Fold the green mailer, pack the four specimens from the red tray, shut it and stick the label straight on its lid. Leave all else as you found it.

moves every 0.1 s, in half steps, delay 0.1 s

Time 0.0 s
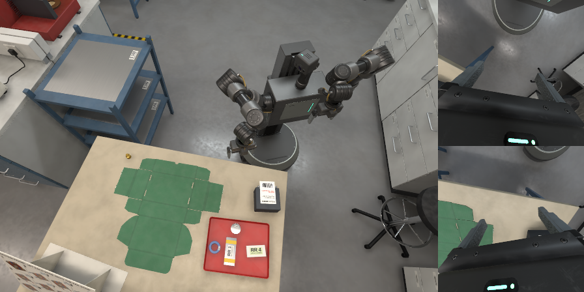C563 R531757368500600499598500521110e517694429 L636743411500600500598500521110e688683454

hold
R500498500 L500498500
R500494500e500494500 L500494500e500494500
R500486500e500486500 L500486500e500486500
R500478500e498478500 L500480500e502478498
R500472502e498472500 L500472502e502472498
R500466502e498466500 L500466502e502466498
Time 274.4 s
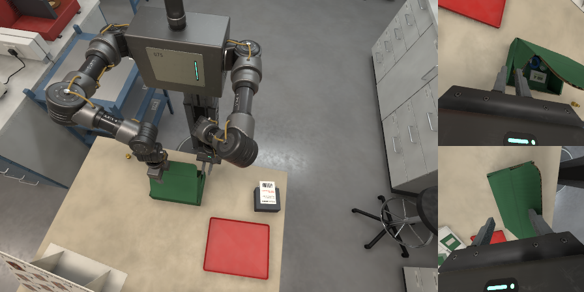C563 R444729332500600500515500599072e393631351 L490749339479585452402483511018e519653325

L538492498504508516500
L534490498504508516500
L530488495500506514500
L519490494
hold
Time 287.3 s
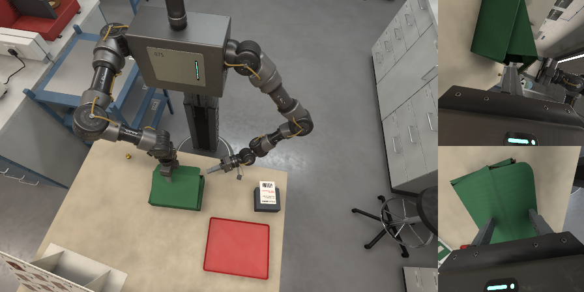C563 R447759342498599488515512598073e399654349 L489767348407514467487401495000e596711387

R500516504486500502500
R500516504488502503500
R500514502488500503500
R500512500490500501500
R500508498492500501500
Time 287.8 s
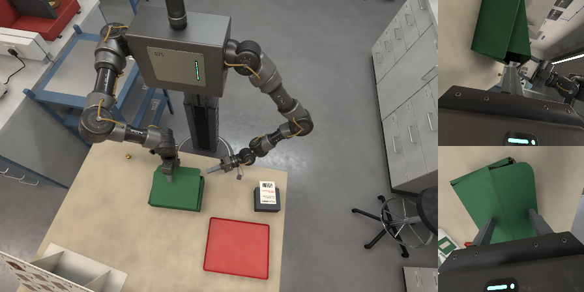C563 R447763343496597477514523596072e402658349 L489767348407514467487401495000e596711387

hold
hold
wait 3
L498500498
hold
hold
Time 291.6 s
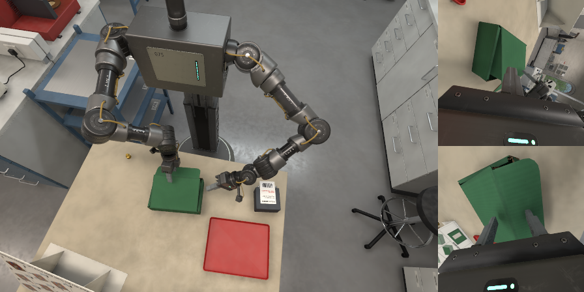C563 R447761340496594465514535593060e402660349 L490751319418556487444417497000e596687362

L441502422504514467500
L432512432504514469500
L421518441504512469500
L416524450503512471500
L409534466503512471500
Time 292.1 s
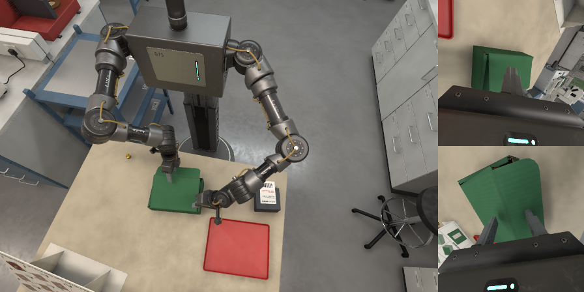C563 R447761340496594465514535593060e402660349 L473753301435576498424435502000e570681339

L407542481501510474500
L411556494502506480500
L422568501501504488500
L436572505499502492500
L448568506500502496500
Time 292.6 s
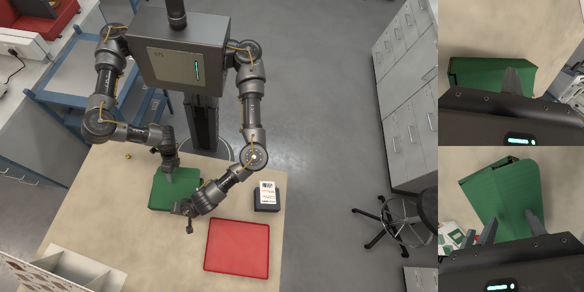C563 R447761340496594465514535593060e402660349 L451768297449586504414449507000e530684331

L463558510
L475546513
L487528510
hold
hold
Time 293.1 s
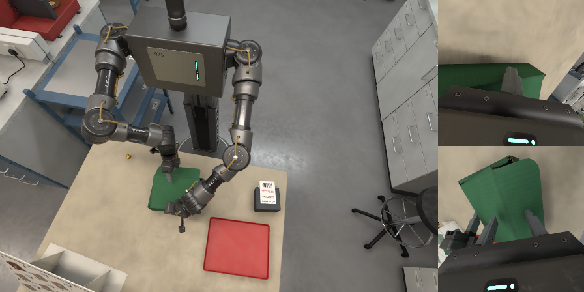C563 R447761340496594465514535593060e402660349 L445777299450586504414450507000e521689333

hold
hold
R500504496500500502500
R499508494502502504500
R497510490504502502500
R497508488
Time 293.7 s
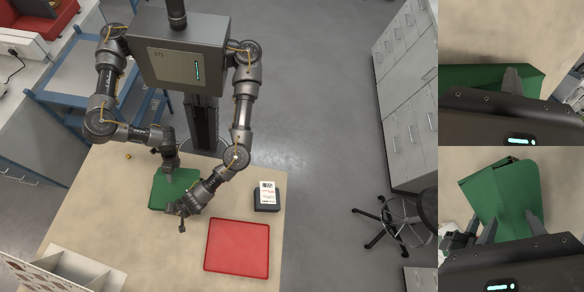C563 R447763340495594467514533593060e402661349 L445777299450586504414450507000e521689333

R498508486504500500500
R498506486
R498502484504500500500
R498498484504500500500
R498494482504500500500
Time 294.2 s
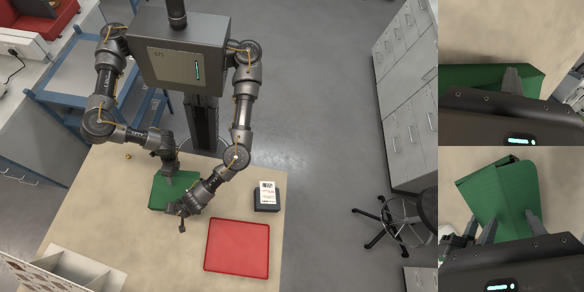C563 R446763338496596471514529595060e401661349 L445777299450586504414450507000e521689333

R498492484504502500500
R496494486502502500500
hold
hold
hold
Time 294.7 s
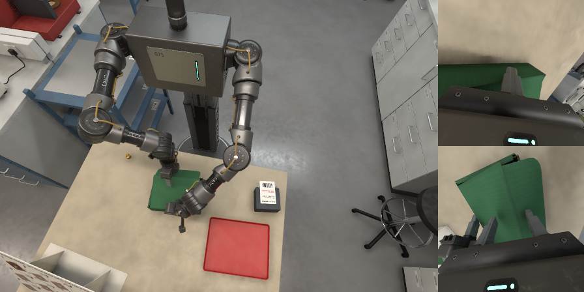C563 R446762336496597475514525596060e399659349 L445777299450586504414450507000e521689333

R497502494498500500500
R500496496498498500540
R500488502496490500500
R502476514490488501500
R502470532484492502500
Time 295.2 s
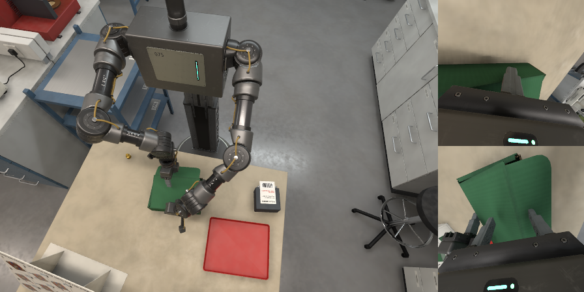C563 R446760336497596474510526596078e399658349 L445777299450586504414450507000e521689333

R505470544480498502500
R506478550480500502500
R508490547482500504500e563498501
R504502536486500504500
R503506522490500501500
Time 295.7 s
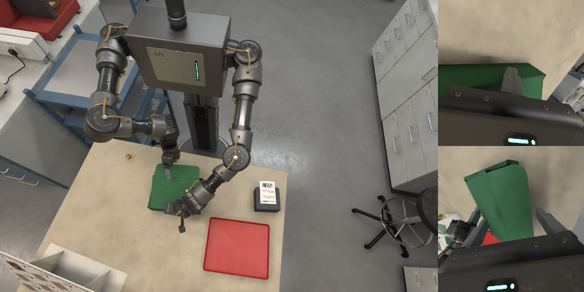C563 R447755347496591459508541591100e407656349 L445777299450586504414450507000e521689333

hold
hold
hold
hold
R501514492504500500500
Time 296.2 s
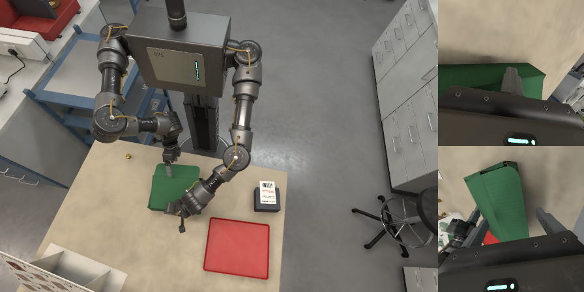C563 R447756349496590456508544590100e412657349 L445777299450586504414450507000e521689333

R500524482506500499500
R497520476506500499500
R499508476
R500506480502500500500
R500510486504500500500
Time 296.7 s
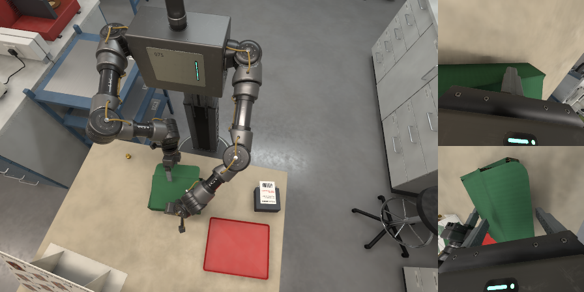C563 R447760343496591460508541591100e406660349 L445777299450586504414450507000e521689333

R498512486506500499500
R498512484
R498510480502500500500
R498506480
R497504478
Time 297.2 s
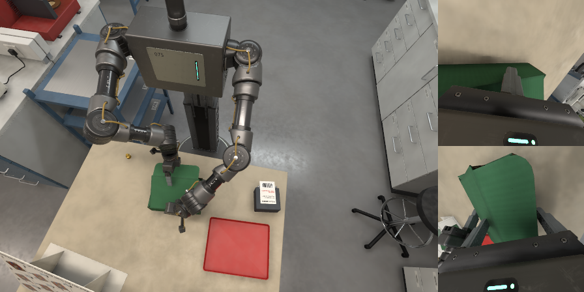C563 R447762340496593462508538592100e403661349 L445777299450586504414450507000e521689333

R497502478
R496504480498500500500
R496504482496500500500
hold
R500500496
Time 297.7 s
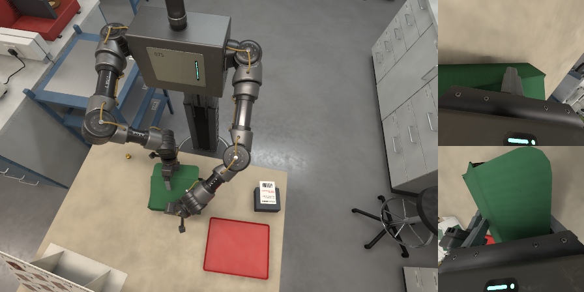C563 R446763335496592461508539592100e402662349 L445777299450586504414450507000e521689333

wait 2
R500500500
R501498508504500500509
R503496522514500498500e494488499
R503492528524500497500e488482499
R503488526528500497500
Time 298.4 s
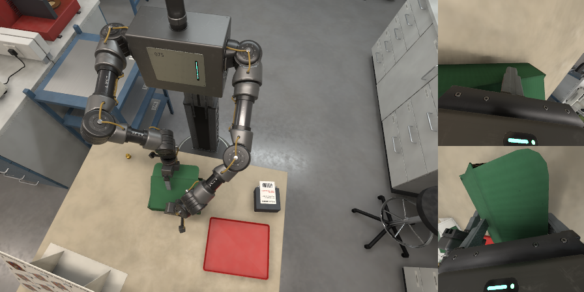C563 R447763337497594467508534594109e401661349 L445777299450586504414450507000e521689333

R503484522530500496500
R502482516530500496500
R501480512532500496500
R501480506530500498500
R500486500526500499500
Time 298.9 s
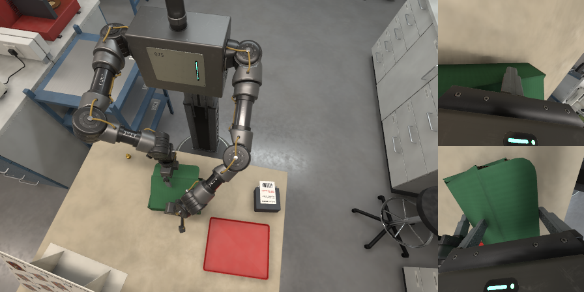C563 R447759341500600492509508599109e397657349 L445777299450586504414450507000e521689333

R500494496518500498500
R499500492
R499506492496500500500
R499510492488500501500
R499514492482500502500
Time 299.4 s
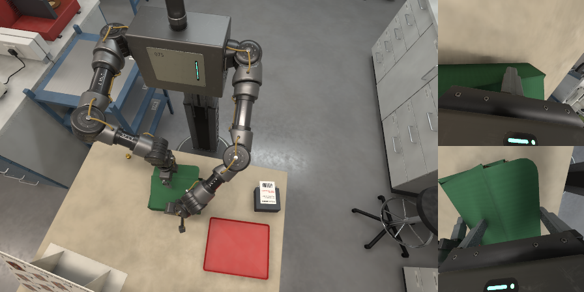C563 R447758340500600500509500600110e396656349 L445777299450586504414450507000e521689333

R499514488480500502500
R498516484480500502500
R498516482482500502500
R498516480482500502500
R498514484486500502497e508504499
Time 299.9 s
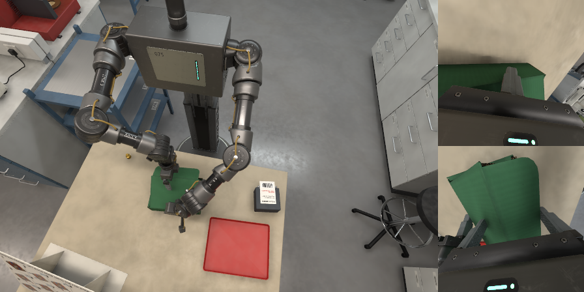C563 R447762337498599483508517598110e397659349 L445777299450586504414450507000e521689333

R499508490 Le502494498
R499502494498500500509
hold
hold
hold
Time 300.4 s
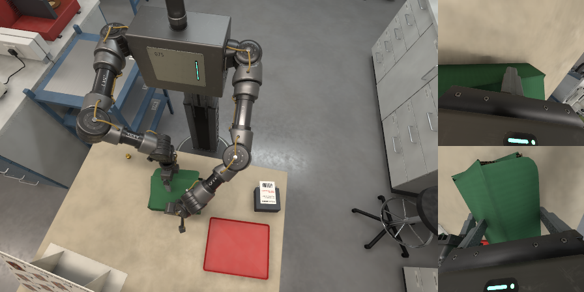C563 R447762336498598479508521598110e398659349 L445777299450586504414450507000e521688333

hold
hold
R499508490498500500500
R498516482496500500500
R497520478494500501500
R497522476
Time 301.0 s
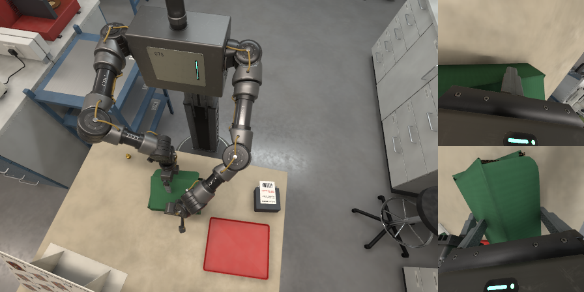C563 R446764334498597477508523597110e399659349 L445777299450586503414450507000e521688333

R497520478
R498516480
R498514484
R498512486506500499500
R499508488
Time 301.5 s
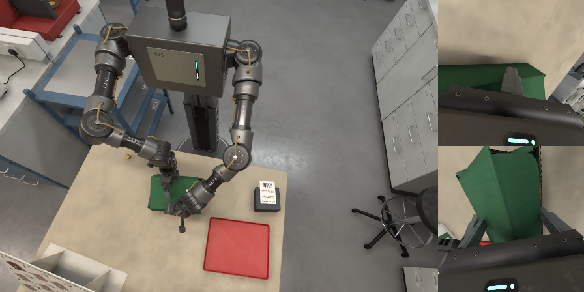C563 R446767329498597475508525597110e399662349 L445777299450586504414450507000e521688333

R499506492
R500504496
hold
hold
R500506500506502499500
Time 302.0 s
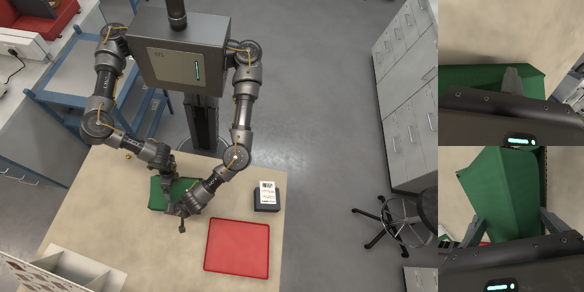C563 R446768327498597477508523597110e399663349 L445777299450586504414450507000e521688333

R500508500510500499500
R500512502512500499500
R501514506514500498500
R499518508516500498500
R499520508518500498500
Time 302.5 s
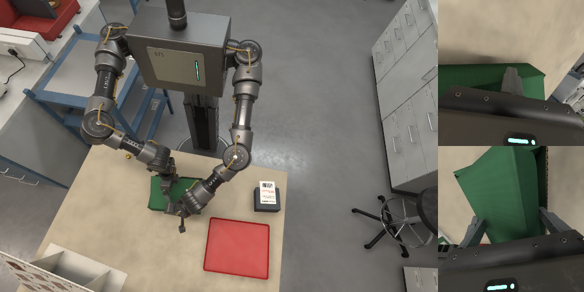C563 R446769327498598481508519598110e399663349 L445777299450586504414450507000e521688333

R499522506520500498500
R498520504520500498500
R498518504518500498500
R499516506516500498500
hold
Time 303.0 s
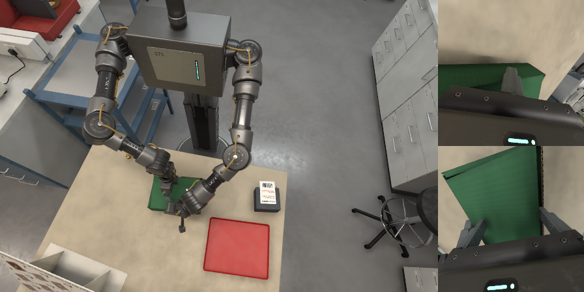C563 R446771328500600491508509599110e400665350 L445777299450586504414450507000e521688333

hold
hold
hold
R499502508504500500500 L519464492
R500492518500500500500 L543430485500498500500
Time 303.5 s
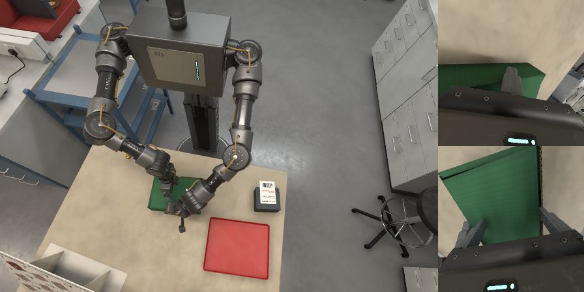C563 R446771328500600493508507599110e400666350 L445777299450586504414450507000e521688333

R503480542498500502500e492482497 L563410487495492507500
R509470563e492478497 L573416504492484515500
R511470579504500500500e492482499 L582422516490480519500
R511478579510500499500e492490501 L585434522490478521500
R506496566514500498500e498504500 L590456526490476521500
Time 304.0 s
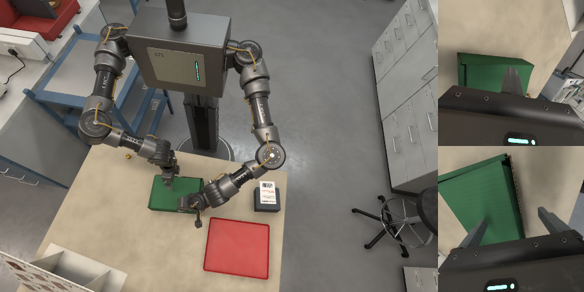C563 R447766341499600493508507599109e398662349 L462757299442582493418442501000e549682332

R501512546512500499500 L592476529489476523500
R501524524508500499500 L593490537489476523500
R501530508 L592496548488476521500
R500532504 L593498556490478521500
R498530504 L592494560488478521500
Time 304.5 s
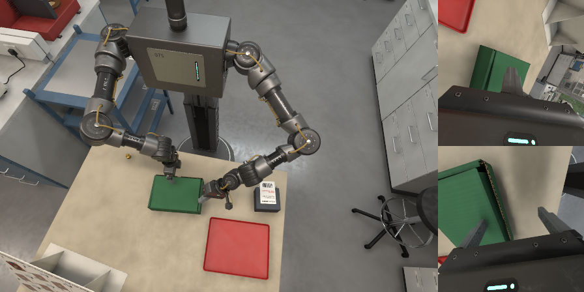C563 R448770349500600500508500600109e397666350 L484752309432569473431428492000e584685349

R498524502 L592496560488478521500
R498518502 L585498554490480519500
R498512500 L556500534493486513500
L524502515
hold
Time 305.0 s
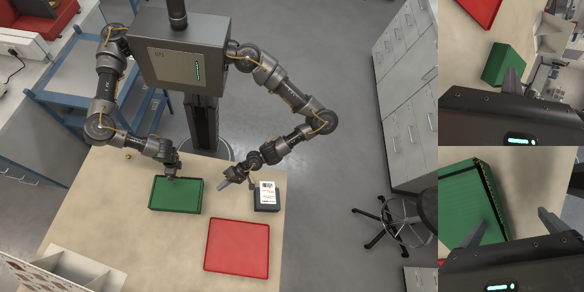C563 R448774350500600499508501600109e398669350 L503751321429556457443419488000e605685372

hold
hold
R498506502
R498502500 L506500503500498502524
R494482497 L535498520495492509500e524486531
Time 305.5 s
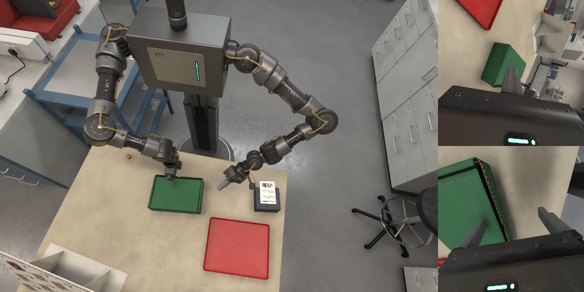C563 R448774350500600498508502600109e398670350 L503751321429556457443418488000e606685373

R487458493504500498500 L567498540492484515500
R482446484499500494500 L587502558490478519500
R475450479497500492500 L588508566488476521500
R466460470497500492500 L586514566486476522500
R459470461497502490500e444468507 L586522564486476522500
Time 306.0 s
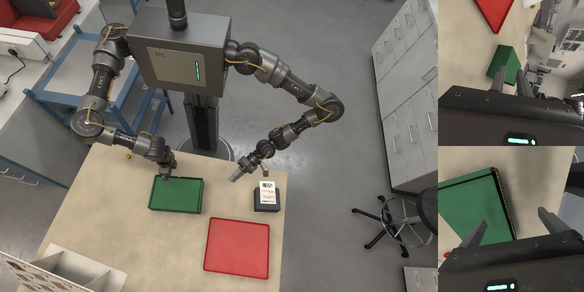C563 R444764346504600498508502600109e391663350 L520752333429542443458410486024e614682386

R456478455497502492500 L585530558488476521500
R458482453497500492500 L587536554488474521500
R462486452497500492500 L592540548488474521500
R462490450497500492500 L597542539486472522500
R464494450497500494500 L597542521487472524500
